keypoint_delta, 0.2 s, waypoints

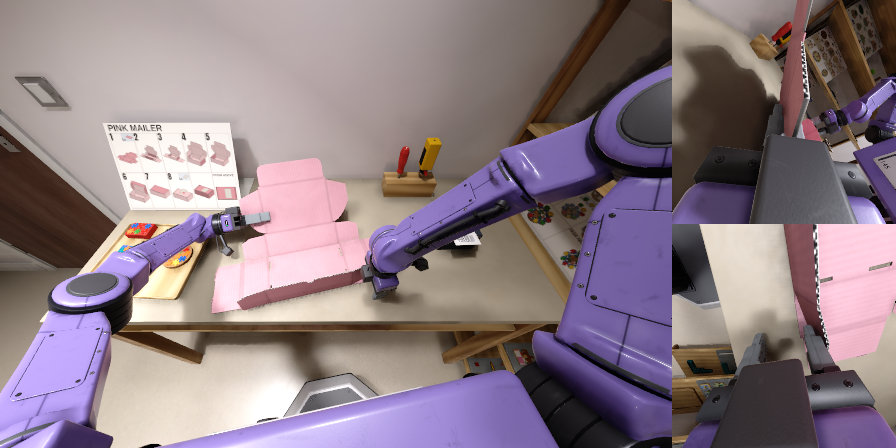R 105 578 269, -2 99 10, -21 -10 97, 55. L -221 531 477, 97 0 23, 16 -71 -68, 7. Base. Camera 618, 0 77 64, 100 0 0

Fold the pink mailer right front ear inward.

R477497516501501497500499505 L500499500500506502502497494 B500500500
